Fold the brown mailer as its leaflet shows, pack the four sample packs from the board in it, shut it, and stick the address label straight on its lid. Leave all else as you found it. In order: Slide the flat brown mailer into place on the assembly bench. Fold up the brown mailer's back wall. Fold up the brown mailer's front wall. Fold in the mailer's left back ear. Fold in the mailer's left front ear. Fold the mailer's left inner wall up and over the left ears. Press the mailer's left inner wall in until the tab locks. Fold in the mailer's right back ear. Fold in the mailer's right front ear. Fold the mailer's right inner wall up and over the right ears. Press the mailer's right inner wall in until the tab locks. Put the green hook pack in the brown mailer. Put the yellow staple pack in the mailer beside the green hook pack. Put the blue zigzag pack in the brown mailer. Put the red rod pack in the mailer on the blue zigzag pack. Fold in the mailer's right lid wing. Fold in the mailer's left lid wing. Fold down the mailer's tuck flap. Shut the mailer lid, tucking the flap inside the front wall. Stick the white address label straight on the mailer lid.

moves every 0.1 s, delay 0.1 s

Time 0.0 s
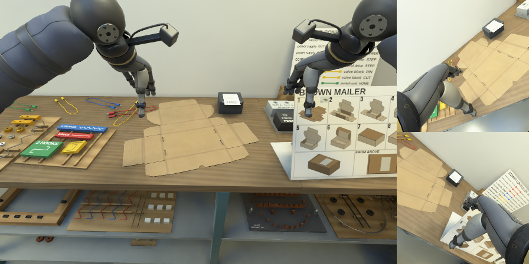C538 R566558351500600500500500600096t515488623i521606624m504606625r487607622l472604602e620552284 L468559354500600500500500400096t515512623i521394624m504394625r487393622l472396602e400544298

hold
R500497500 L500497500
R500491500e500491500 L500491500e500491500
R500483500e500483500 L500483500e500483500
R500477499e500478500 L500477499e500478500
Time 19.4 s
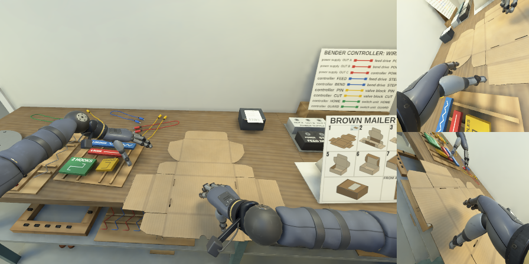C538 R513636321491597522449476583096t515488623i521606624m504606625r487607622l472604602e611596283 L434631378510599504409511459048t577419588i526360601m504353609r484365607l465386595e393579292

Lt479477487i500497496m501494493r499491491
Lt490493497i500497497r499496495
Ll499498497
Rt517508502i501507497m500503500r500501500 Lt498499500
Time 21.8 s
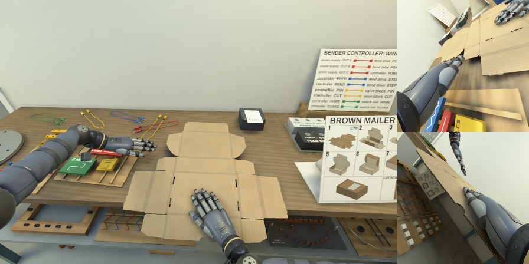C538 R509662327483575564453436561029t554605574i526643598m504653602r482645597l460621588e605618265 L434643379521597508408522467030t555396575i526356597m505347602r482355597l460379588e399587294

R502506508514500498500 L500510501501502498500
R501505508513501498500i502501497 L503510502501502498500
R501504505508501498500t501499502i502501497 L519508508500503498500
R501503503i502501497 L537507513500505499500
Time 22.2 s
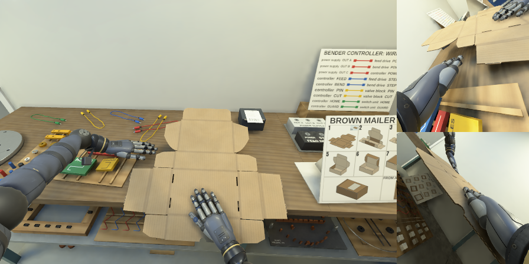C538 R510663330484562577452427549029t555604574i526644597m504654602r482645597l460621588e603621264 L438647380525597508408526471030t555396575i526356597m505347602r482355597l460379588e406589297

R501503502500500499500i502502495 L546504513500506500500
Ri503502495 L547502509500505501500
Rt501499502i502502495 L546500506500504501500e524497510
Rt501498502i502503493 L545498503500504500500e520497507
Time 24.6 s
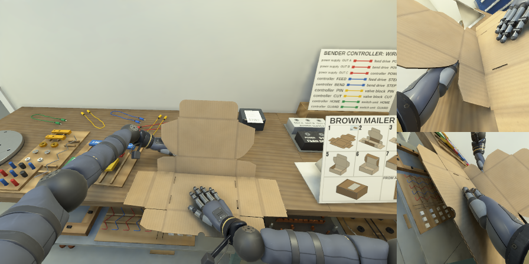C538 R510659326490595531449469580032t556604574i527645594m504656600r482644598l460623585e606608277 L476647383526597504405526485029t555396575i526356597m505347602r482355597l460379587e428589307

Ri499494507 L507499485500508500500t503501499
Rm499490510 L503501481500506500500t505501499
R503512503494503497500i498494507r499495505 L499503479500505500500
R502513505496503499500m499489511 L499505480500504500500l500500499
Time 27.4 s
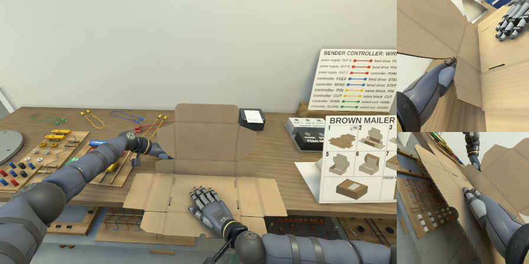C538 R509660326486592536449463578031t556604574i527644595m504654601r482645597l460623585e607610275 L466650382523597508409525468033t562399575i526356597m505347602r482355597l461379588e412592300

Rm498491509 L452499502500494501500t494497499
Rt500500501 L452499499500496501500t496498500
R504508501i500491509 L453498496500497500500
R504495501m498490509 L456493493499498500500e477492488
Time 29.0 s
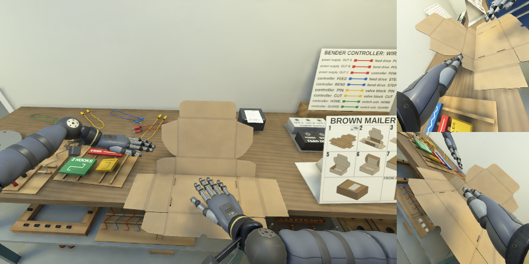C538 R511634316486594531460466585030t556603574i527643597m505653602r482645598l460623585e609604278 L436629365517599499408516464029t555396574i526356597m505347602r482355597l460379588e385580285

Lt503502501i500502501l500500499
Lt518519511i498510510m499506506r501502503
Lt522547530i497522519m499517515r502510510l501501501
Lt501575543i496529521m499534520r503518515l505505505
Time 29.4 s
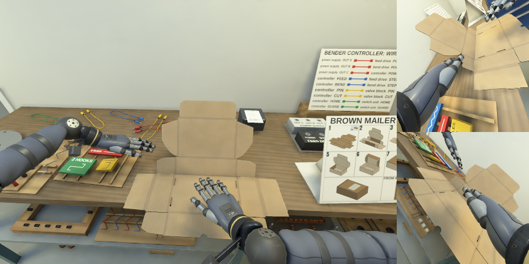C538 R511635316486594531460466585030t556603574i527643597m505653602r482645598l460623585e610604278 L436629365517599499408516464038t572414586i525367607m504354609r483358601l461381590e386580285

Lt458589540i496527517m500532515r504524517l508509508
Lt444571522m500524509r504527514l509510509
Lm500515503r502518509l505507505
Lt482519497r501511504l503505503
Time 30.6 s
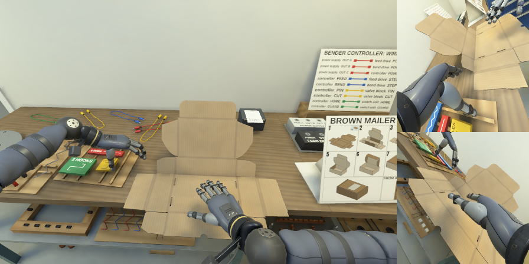C538 R511635316486594531460466585063t571545612i522619618m504627620r485629611l464619591e609604278 L436629366517599499408516464096t516512623i521394624m504394625r488393621l472395602e386580285

Rt459459504m500486503r502484507
Rt482481497l503495504
Rt490493498l502496503
hold
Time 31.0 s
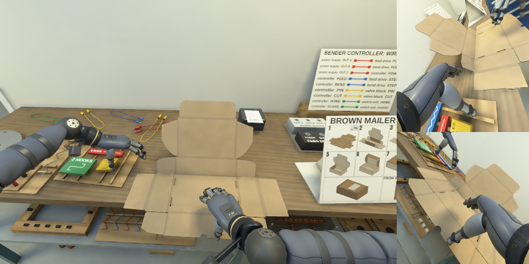C538 R511635316486594531460466585096t519488623i521606624m504607625r487608622l471607601e610604278 L436629366517599499408516464096t516512623i521394624m504394625r488393621l472395602e386580285

hold
hold
hold
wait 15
R499500497501501501500t499507501i500489501m500492500r500492500l500494503 L513502483499505502500t499487502i500512502m500508500r500508500l500505503
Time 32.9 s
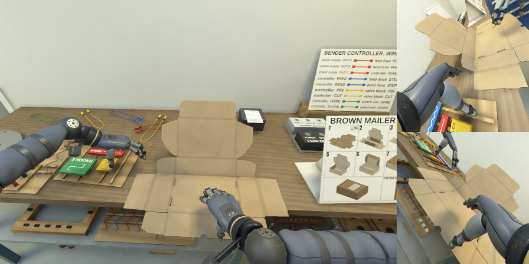C538 R511635316486594531460466585096t516488623i521606624m504607625r487607622l472605602e610604278 L436629366517599499408516464096t516512623i521394624m504394625r488393621l472395602e386580285

R498501495502503501500t499511501i500485501m500488500r500487500l500491505 L527504468498509503500t499483502i500517502m500512500r500512500l501509505
R498501493502504501500t500515501i500487500m500488500 L532504464497509503500t500484501m500512500r500512500l501509504e494498494
R498501493502503501500t500513500i500489500m500488500r500489500l500494503 L535504468496509503500t500489500i500510500m500512500r500512500l501509504e499497500
R499502494502503501500t500512500i500495500m500488500r500488500l500491503 L541504478497508502500t500491499i500509499m500512500r500512500l500507503e508501509
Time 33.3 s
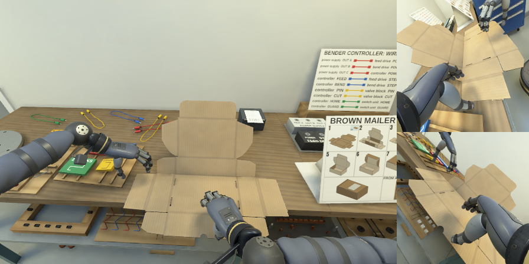C538 R510635313486593535465462586069t515505624i521587625m504590625r488591622l472595607e607607277 L451631350511599492403509478066t515493625i521413626m504410625r488410621l473407608e384579283

R499502494502503501500t500505500i500495500m500490500r500489500l500489502 L546504489497506501500t500495500i500503500m500510500r500506500l500510502e516504516
R499503494503503501500t500505500i500496500m500495500r500495500 L548504495497505501500t500497500i500503500m500505500r500505500l500507501e522505521
R499505494503503500500t500505500i500497500m500499500r500497500 L548504498498505501500t500497500i500502500m500499500r500503500l500504500e525505522
R500507494503502501500t501517499i500492500m500497500r500499500 L548504500498505500500t501489499i500507499m500501499e529505523
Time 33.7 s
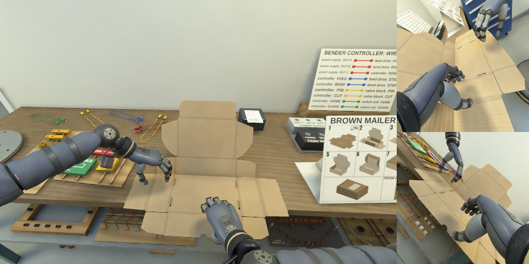C538 R510636311487591539469459586057t515511624i521583625m504583625r488583622l472585609e605611274 L470633347509599488401507485056t515488624i521417626m504417625r488416621l473415609e393581291

R501509494503501501500t500503500i500498500m500498500 L548503501498505500500t500498500i500501500m500502500e532504523
R502509495502500501500t500496500i500501500m500499500 L548503503497504500500t500503500m500502500e536504523
R502510496502499501500 L548504504496504500500e540505522
R503511497502499501500 L548505505496504500500e544504521
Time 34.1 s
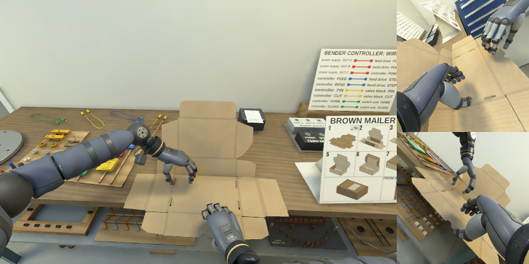C538 R511641309485589543470455584054t515512624i521582625m504582625r488583622l472585609e607613271 L494635348507598481400506493054t515488624i521418626m504418625r488417621l473416609e409583301

R504511498502499501500 L548504506496503500500e546502519
R505510498502499501500 L548503506495503500500
R505510499502498501500 L544505505496504500500
R506510500502498501500 L527511503498502500500
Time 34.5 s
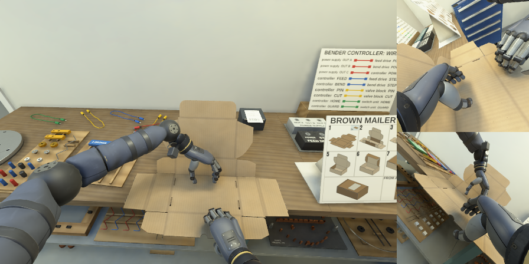C538 R513645308483588545469452582055t515512624i521582625m504582625r488583622l472585609e610612267 L514637350506596474400505498055t515488624i521418626m504418625r488417621l473416609e431584308

R505509500502499501500 L509518501
R502505500 L499520500
L498518500
L499513500
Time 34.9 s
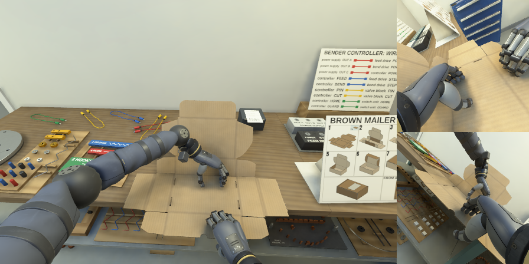C538 R514647309482587547468450581055t515512624i521582625m504582625r488583622l472585609e612612266 L515643352506597475400505497055t517488624i521418626m504418625r488417621l473416609e436588309

hold
R501501502500500500500 Lt498500501
R500501502
Lt497499501
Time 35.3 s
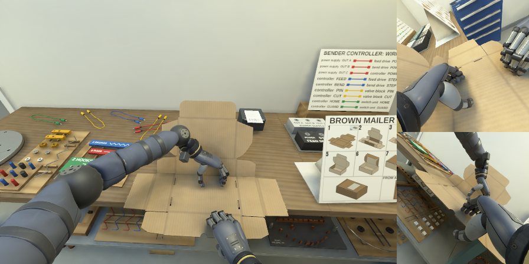C538 R514647309482587547468450581055t515512624i521582625m504582625r488583622l472585609e612612266 L515643352505597475400505497055t517488624i521418626m504419625r488418621l473416609e436587309

Lm500499501r499500501
hold
R500501503 Lt496500500
hold
Lr499499500
Lt495499500m500498500
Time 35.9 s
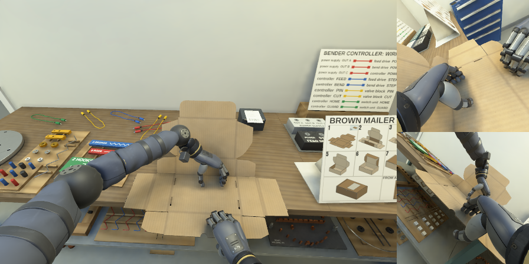C538 R514647309482587547468450581055t515512624i521582625m504582625r488583622l472585609e612612266 L515643352505597475400505497055t516488624i521418626m504419625r488418621l473416609e436587309

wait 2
R503499516501500500500 Lr499499501
R506496527e504489509 Lt495499500
R504488520501501501500e502490509 Lt495499500
R501480508502503501500e499496507 Lt494499500
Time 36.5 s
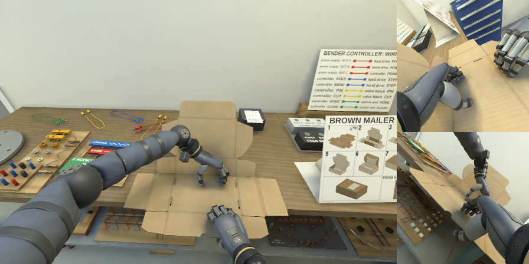C538 R515645315482586548469449580059t517508624i521582625m504582625r488583622l472585609e613609268 L515643352506597475400505497056t516489624i521418626m504417625r487418622l473416609e436588309

R500476507502504501500t498504500 Lm500501500
R499475510501504500500t498506500
R498475514500503500500t498507500
R498478517500503500500t498509500 Lr500498500
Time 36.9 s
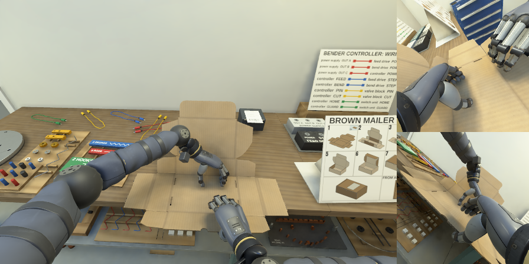C538 R515636318484585551473447580060t515507624i521582625m504582625r488583622l472585609e611609272 L515643352506597475400505497056t516489624i521418626m504418625r487418622l473416609e436588309

R499481521500504500500t500509500
R499484525500504500500t501510500e492493516 Lt494498500
R499489528500504500500t501511500e493492516
R499494529500504500500t501513500
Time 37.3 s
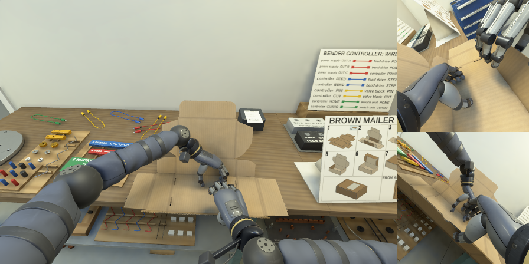C538 R515628326487585551478447582060t513507624i521582625m504582625r488583622l472585609e608606278 L515643352505597475400505497055t515489624i521418626m504418625r487418621l473416609e436588309

R499500529500503500500t502513500
R499504527499503500500t503514500
R501505515493503499500t504513500 Lt494498500
R503505502487502497500t503512500
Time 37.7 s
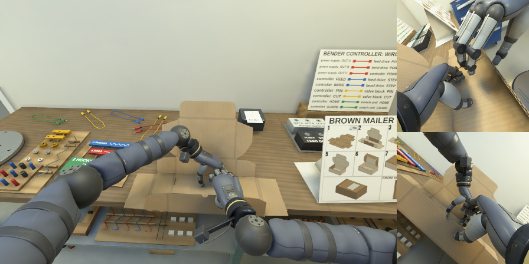C538 R515629336490588547482452586054t515513625i521582625m504582625r488583622l472585609e605605282 L515643352505597475400505497055t515488624i521418626m504418625r487418621l473416609e436588309

R504505495485501497500 Lt493498500r500498501
R505506494484501497500t501506499e499491509
R506509497483500496500t500502499
R507511500483500496500t499499500
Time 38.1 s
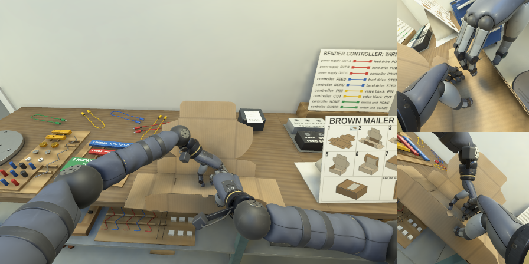C538 R517631332494596529481471594046t518521624i521582625m504582625r488583622l472585609e605602286 L515643352505597475400505497055t515488625i521418626m504418625r487417622l473416609e436588309

R508513501483500496500t498497500
R509513502483500496500t497497500 Lt493499499
R510513502483500496500t497497500
R511514502483500496500t497498500 Lr500499500
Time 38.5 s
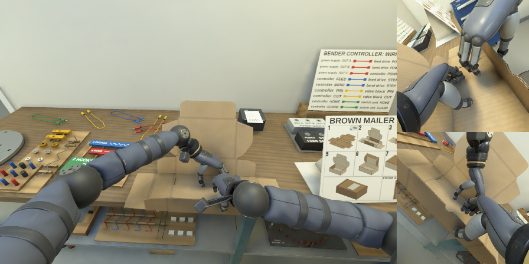C538 R521636330501600500480500598053t517514624i521582625m504582625r488583622l472585609e604599288 L515643352506597476400505496055t515488624i521418626m504418625r487417622l473416609e436588309

R513514501484500496500t497499500
R513514499485499497500
R510515499490499498500t498500500e503496500
R506515501495499499500
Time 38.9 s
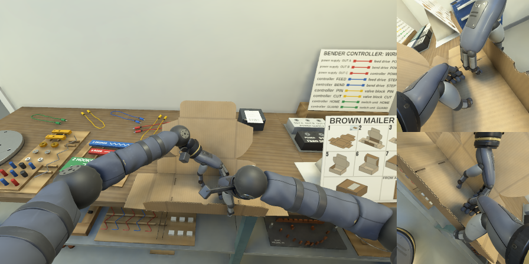C538 R525641328505598481479520596054t514512624i521582625m504582625r488583622l472585609e605597288 L515643352506597475400505496055t515488624i521418626m504418625r487417621l473416609e436588309

R503511501t499500500 Lt492499500
R503511500
R503511500497500499500m500501500
hold
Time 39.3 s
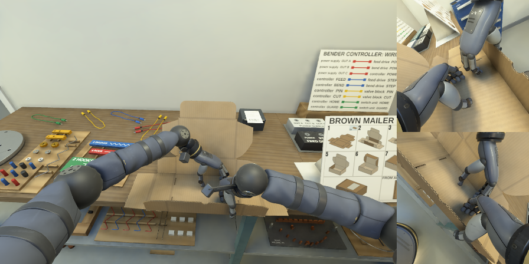C538 R526642329504598481479520596055t514512624i521581625m504581625r488583622l472585609e605597289 L515643352505597475400505496055t515488624i521418626m504418625r487417621l473416609e436588309

Rt500501500 L499510501t493499500
L499496501r501500500
Rt501500500i500502501 L496480502499500499500e488488502
Rm500502500 L483477503501494499500t501501500r500501500
Ri500504501m500503501 L468486501503487499500t506501500
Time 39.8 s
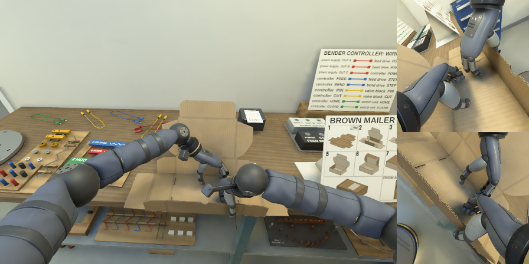C538 R525641328504598481478520596054t515511624i521579625m504581625r488583622l472585609e605597287 L513637351506597475400505495054t508487624i521418626m504418625r488417622l473416609e429584308

Rt500501500i500505501 L460491500503484499500t506501500
Rt500502500 L460492500503483499500
Ri500505501 L462493500503483499500t502500500e453492480
Ri500506501 L462493500503484500500e457489479
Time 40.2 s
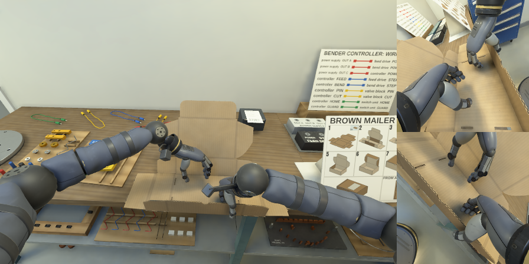C538 R526641328504598481479520596055t515511624i521580625m504582625r488583622l472585609e606597288 L496633351512598483405507471055t514488624i521418626m504418625r487417622l473416609e406581301

L462493501503484500500e461488478
Ri500507501 L461494501503484500500
L461493502503484500500
Rt499501500i499507500 L462493502503484499500
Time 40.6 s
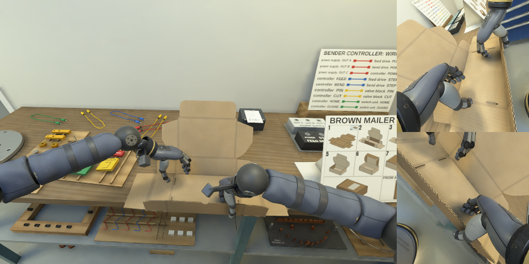C538 R526641328504598481479519596054t515512624i521580626m504582625r488583622l472585609e606597288 L477629352516598493417510446055t515488624i521418626m504418625r487417622l473416609e390577290

Rt499501501i499508500 L462493501503484499500
L462493501503483500500
Ri499508500 L462493502503483500500
Ri500509500 L463494503503484500500e481490475
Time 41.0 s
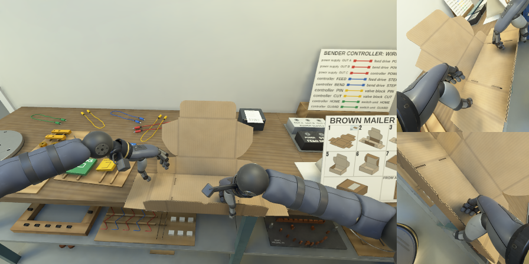C538 R526641328504598481478520596055t515511625i521580626m504583625r488583622l472585609e606597288 L462625352518598502431514429055t515488624i521418626m504418625r487417622l473416609e378573278

L466499508502485501500e487491482
L472506516501486501500
Rt500502499 L486517528498490502500
Rm500499501 L500527537495495504500
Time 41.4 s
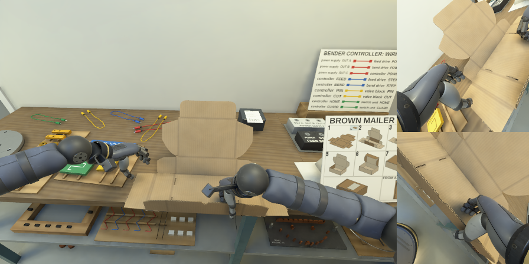C538 R526641328504598481478520596055t515512625i521581625m504583625r488583622l472585609e606597288 L448627359515599508450515415055t515488624i521418626m504418625r487417622l473416609e376572276

Ri499509500 L508531541494497504500
L514529538494498503500
L528520523495499503500
L539511508497499503500
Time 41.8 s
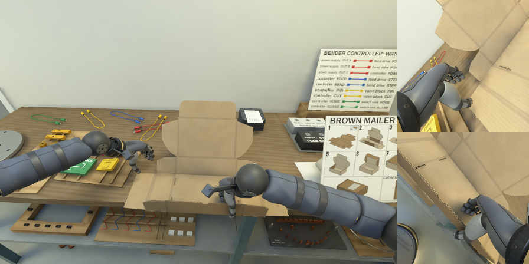C538 R525641328504598481478520596054t515513624i521580625m504582625r488583622l472585609e606597288 L452638372511599500452505412055t515488624i521418626m504418625r487417622l473416609e389577289

Ri500511500 L528504502
L510501501
Ri500511500m501499501
Rt500500501i499512500
